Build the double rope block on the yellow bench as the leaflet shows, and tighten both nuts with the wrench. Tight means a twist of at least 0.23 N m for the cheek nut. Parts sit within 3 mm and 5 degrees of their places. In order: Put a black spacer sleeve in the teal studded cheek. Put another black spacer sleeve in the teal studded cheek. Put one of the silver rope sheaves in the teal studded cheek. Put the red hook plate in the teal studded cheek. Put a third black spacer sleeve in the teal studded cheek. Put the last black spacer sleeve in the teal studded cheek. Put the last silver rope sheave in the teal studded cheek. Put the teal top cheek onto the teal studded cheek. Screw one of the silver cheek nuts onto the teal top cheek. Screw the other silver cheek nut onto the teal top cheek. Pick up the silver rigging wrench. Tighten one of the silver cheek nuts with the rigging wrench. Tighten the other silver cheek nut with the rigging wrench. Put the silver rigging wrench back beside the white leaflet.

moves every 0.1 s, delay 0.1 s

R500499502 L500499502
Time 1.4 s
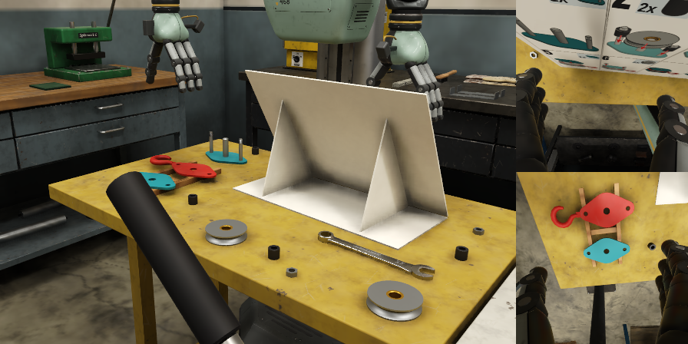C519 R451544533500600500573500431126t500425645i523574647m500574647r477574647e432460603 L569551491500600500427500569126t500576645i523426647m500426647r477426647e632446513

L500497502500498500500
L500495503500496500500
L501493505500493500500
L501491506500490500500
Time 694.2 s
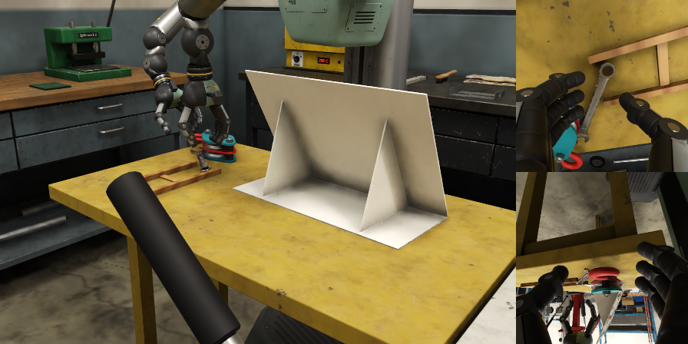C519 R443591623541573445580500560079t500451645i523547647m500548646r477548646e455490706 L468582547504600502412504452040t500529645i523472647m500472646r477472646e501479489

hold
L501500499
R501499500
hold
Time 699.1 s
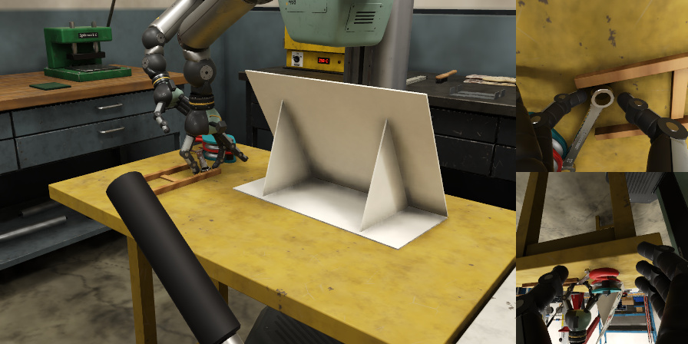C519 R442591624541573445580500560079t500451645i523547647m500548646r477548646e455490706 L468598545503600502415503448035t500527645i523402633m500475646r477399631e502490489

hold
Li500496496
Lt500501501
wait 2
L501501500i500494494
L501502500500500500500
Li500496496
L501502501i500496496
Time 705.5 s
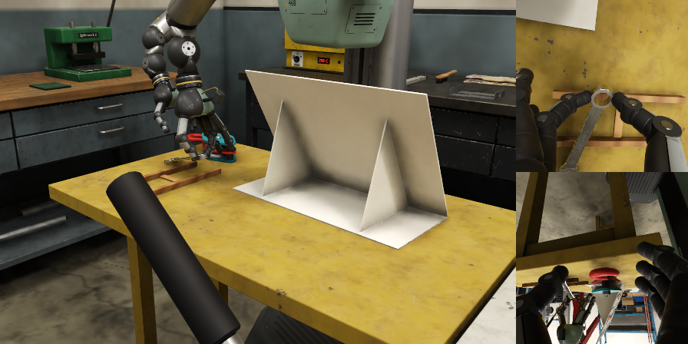C519 R442591624541573445580500560079t500451645i523547647m500548646r477548646e455491707 L467585529516596477435493425021t500520644i523418644m500482646r477416643e495471501

L502499496500499500500
hold
hold
hold
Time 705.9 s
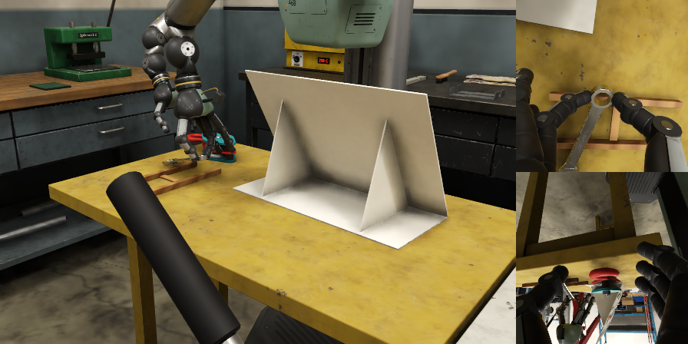C519 R442591624541573445580500560079t500451645i523547647m500548646r477548646e455491707 L468585528517596477436493423021t500520644i523418644m500482646r477416643e495471500

L502500499501500501500
L504502499502500502500
L504504498503500502500
L504505497504500502500
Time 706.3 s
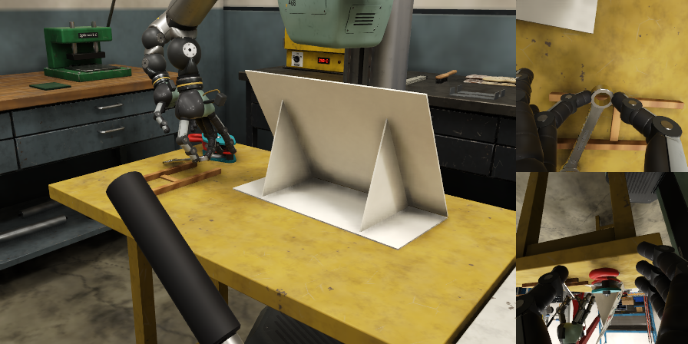C519 R442592624541573445580500560079t500451645i523547647m500548646r477548646e455491707 L468586528515597479436494423021t500520644i523418644m500482646r477416643e496472499

L505506496505500503500
L506506496505500504500
L506506496505500504500
L506507495506500504500e511502485
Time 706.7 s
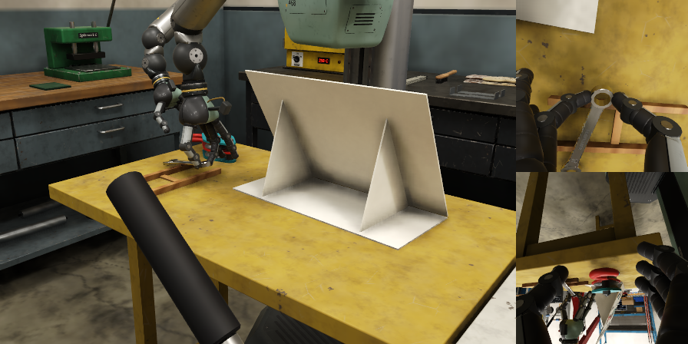C519 R442591624541573445580500560079t500451645i523547647m500548646r477548646e455491707 L470589526511598486436496423021t500520644i523418644m500482646r477416643e500473492

L506507496506500503500
L505507496506500504500
L505507496506500504500
L505506495505500503500
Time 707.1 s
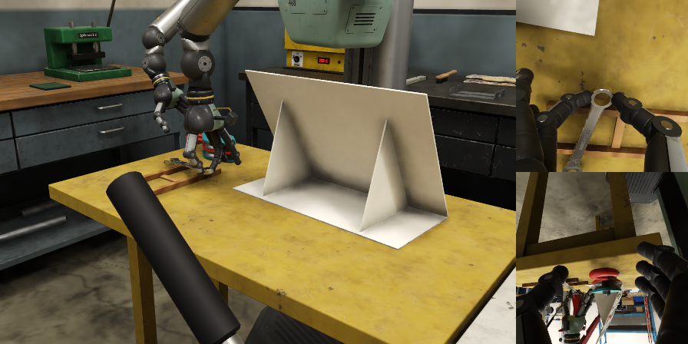C519 R442592624541573445580500560079t500451645i523547647m500548646r477548646e455491707 L471593525505600495437500423021t500520644i523418644m500482646r477416643e505474485

L505505496505500503500
L504505497504500503500
L503504498503500502500
L502503499502500501500
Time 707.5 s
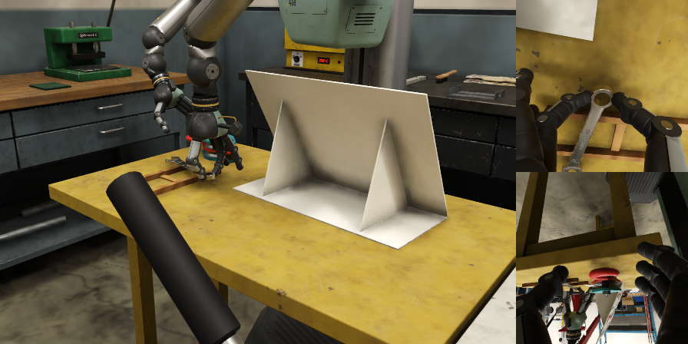C519 R442591624541573445580500560079t500451645i523547647m500548646r477548646e455491707 L472595523501600501436502423020t500520644i523418644m500482646r477416643e511477479

L501501500501500501500
hold
L502499500
hold
Lt500492497i500501500m500515494r500497498
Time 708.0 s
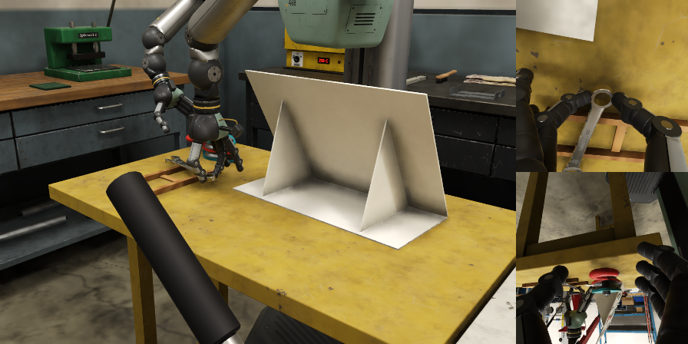C519 R442592624541573445580500560079t500451645i523547647m500548646r477548646e455491707 L473596524500600503437502423020t500520644i523418644m500482646r477416643e512477478

Lt500497499m500505498r500499499
L501500500t500501500i500499500m500499500r500499500
Li500499500
Lt500501500r500498499
Lt500501500m500499500
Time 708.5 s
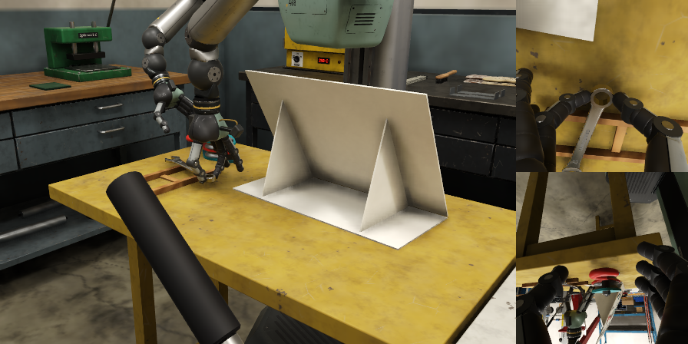C519 R442591624541573445580500560079t500451645i523547647m500548646r477548646e455491706 L473596524500600503437502423024t500521644i523418644m500480647r477416643e512478478

Lt500504500i500497498m500496500r500496498
Lt500508500i500491494m500492500r500492495
Li500486491m500494500r500493496
Lt500504501i500485490r500489492
Li500488491r500493495
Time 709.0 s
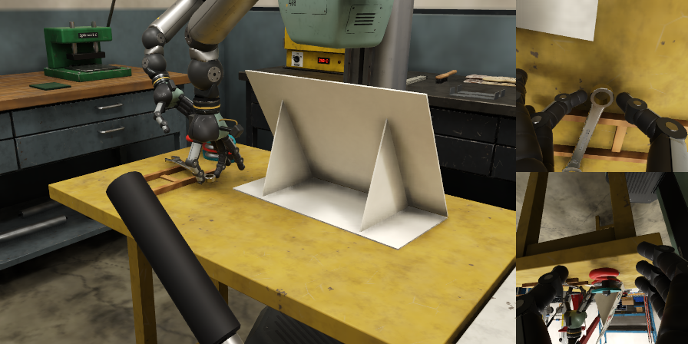C519 R442591624541573445580500560079t500451645i523547647m500548646r477548646e455491706 L472596524500600503436502423035t500527644i523411639m500474647r477411640e512478478

Li500493494r500492494
Li500496496r500493494
hold
Li500498498
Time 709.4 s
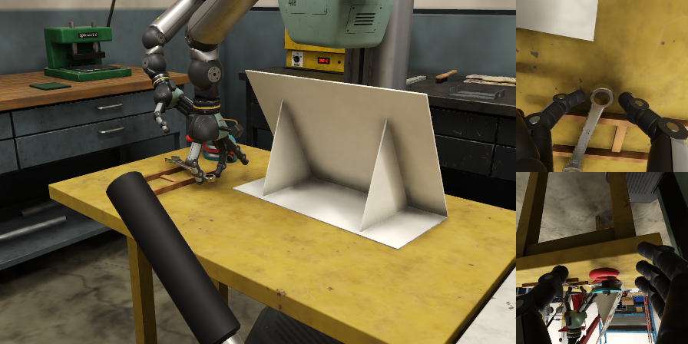C519 R442591624541573445580500560079t500451645i523547647m500548646r477548646e455491706 L472596524500600503436502423038t500529645i523399631m500473647r477402633e512478478

Lr500496496
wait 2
L502496499
L501491500
L499488503500501500500
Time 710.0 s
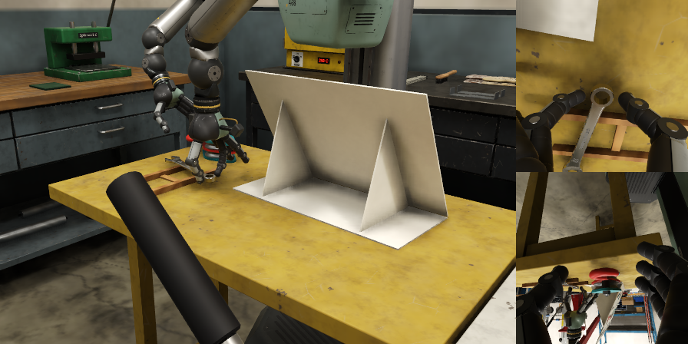C519 R442592624541573445580500560079t500451645i523547647m500548646r477548646e455491706 L473595523500600503436502423038t500528645i523398629m500473647r477401632e512477477

L497488506500502500500
L492492512500504500500
L487496517500506500500
L486498520499507500500
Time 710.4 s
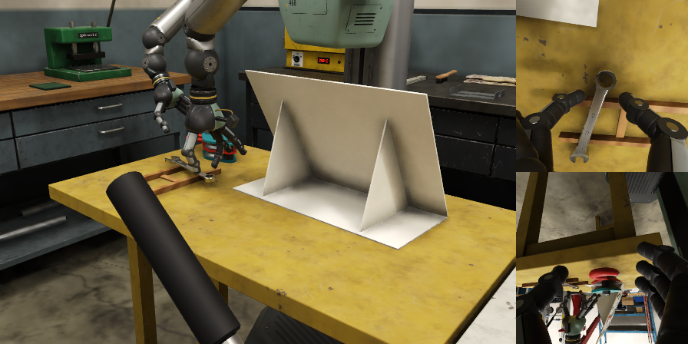C519 R442591624541573445580500560079t500451645i523547647m500548646r477548646e455491706 L470591528500600503433502426038t500528645i523398629m500473647r477401632e510475479

L487499520499508500500
L487500520500508500500
L487500519500507500500e483500522
L489500517500506500500
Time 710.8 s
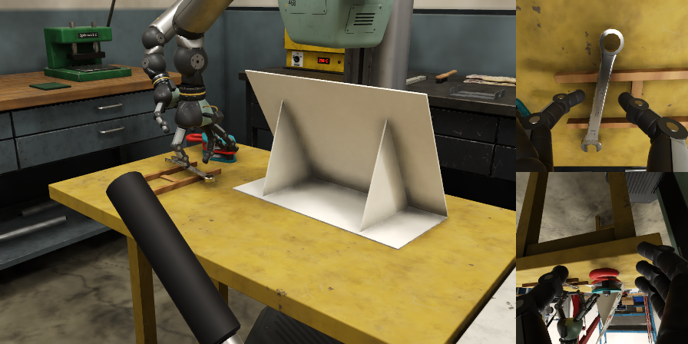C519 R442592624541573445580500560079t500451645i523547647m500548646r477548646e455491706 L463591537501600502425502434038t500528645i523398629m500473647r477401632e503475488

L490500515500505500500
L493500512500504500500
L495498508
L498499503500501501500
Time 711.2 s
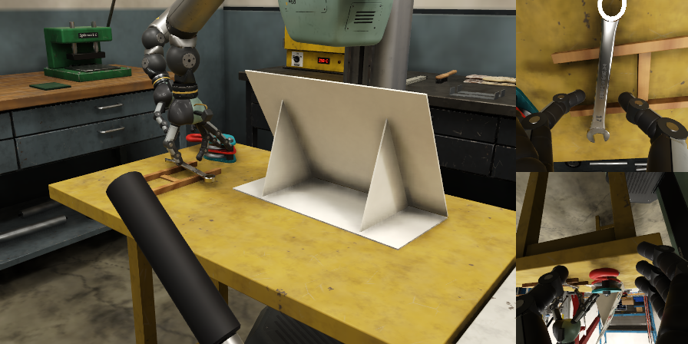C519 R442592624541573445580500560079t500451645i523547647m500548646r477548646e455490706 L459591543502600501420502440038t500528645i523398629m500473647r477401632e498475495

hold
hold
L502499500500500500500
Lt500501500r500498498
Lt500507502i500504503m500493502r500501501
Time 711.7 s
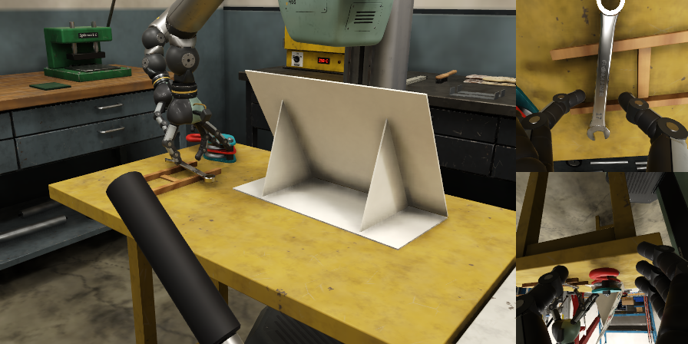C519 R442591624541573445580500560079t500451645i523547647m500548646r477548646e455490706 L458591543501600501420502440038t500528645i523398629m500473647r477401632e497475496

Lt500522504i500513510m500482503r500506505
Lt500538502i500522515m500465502r500515510
Lt500538499i500524514m500464499r500522512
Lt500531496
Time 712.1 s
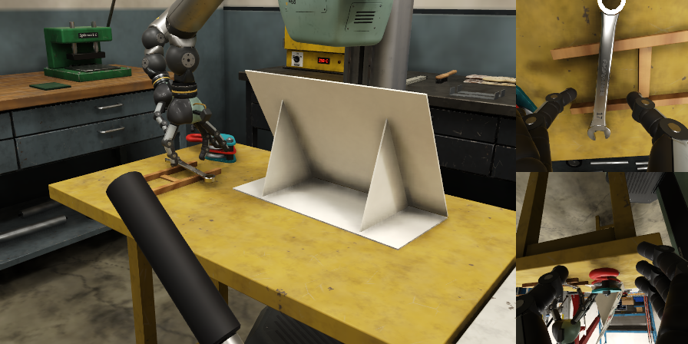C519 R442591624541573445580500560079t500451645i523547647m500548646r477548646e455490706 L458591543501600501420502440071t500545649i523408637m500456650r477407637e497475496

Lt500517496m500483497r500512505
Lt500509497i500504502m500491498
Lr500502501
Lt500501499i500503501m500501500r500503501
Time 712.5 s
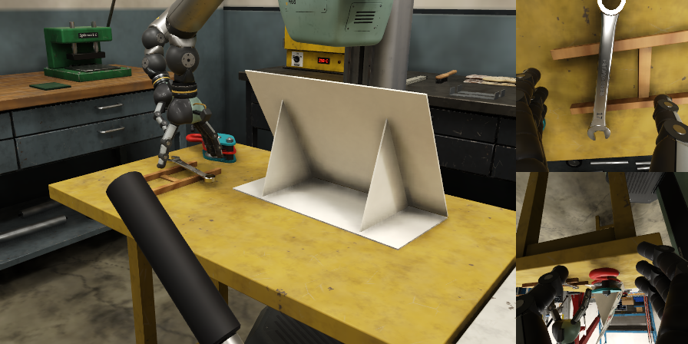C519 R442591624541573445580500560079t500451645i523547647m500548646r477548646e455490706 L458591543501600501420502440126t500573646i523425646m500427647r477425646e497475496

Lt500496499i500506500m500505499r500506500
Lt500493500i500509500m500508500r500509500
Lt500490500i500510500m500510500r500510500
Lt500490500i500511500m500510500r500510500
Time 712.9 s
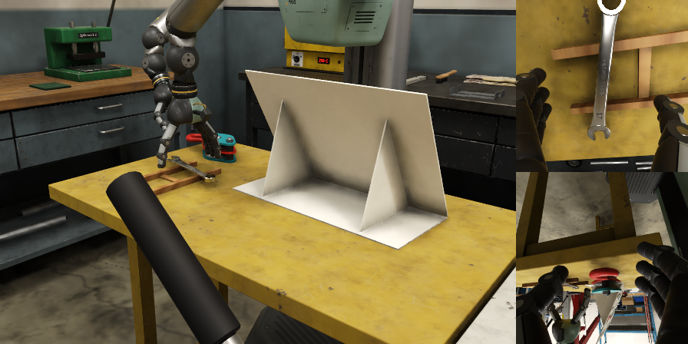C519 R442591624541573445580500560079t500451645i523547647m500548646r477548646e455490706 L458591543501600501420502440121t500570645i523432647m500432647r477432647e497475496

Lt500492500i500511500m500511500r500510500
Lt500493499i500511499m500510499r500511499
Lt500494500i500511500m500511500r500511500
Lt500494500i500511500m500511500r500511500
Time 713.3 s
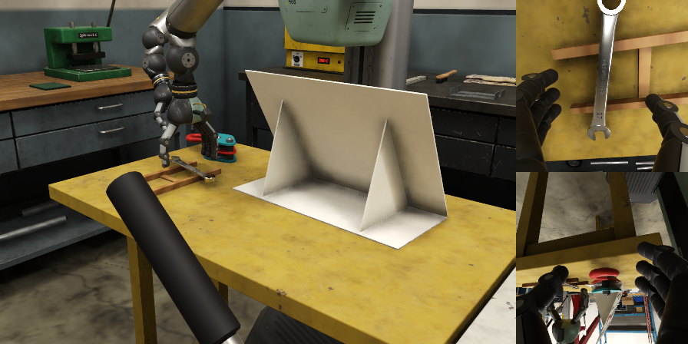C519 R442591624541573445580500560079t500451645i523547647m500548646r477548646e455490706 L458591543501600501420502440098t500561646i523445647m500444647r477444647e497475496

Lt500493500i500511500m500511500r500511500
Lt500492500i500512500m500512500r500511500
Lt500491499i500512500m500512500r500512500
Lt500490499i500512500m500512500r500512500
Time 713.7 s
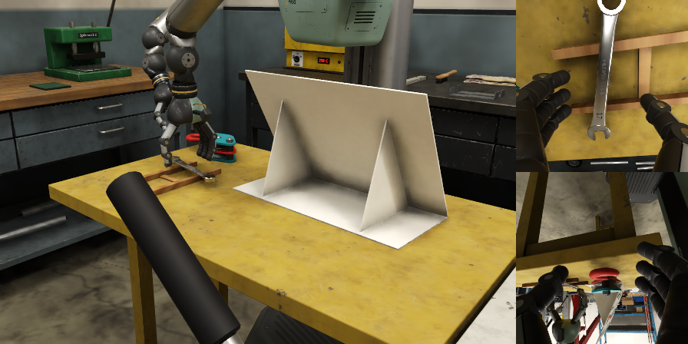C519 R442591624541573445580500560079t500451645i523547647m500548646r477548646e455490706 L458591543501600501420502440079t500554645i523458647m500457647r477457647e497475496

Lt500490500i500512500m500512500r500512500
Lt500490500i500512500m500512500r500512500
Lt500490500i500506500m500510500r500511500
Lt500489500i500505500m500505500r500505500
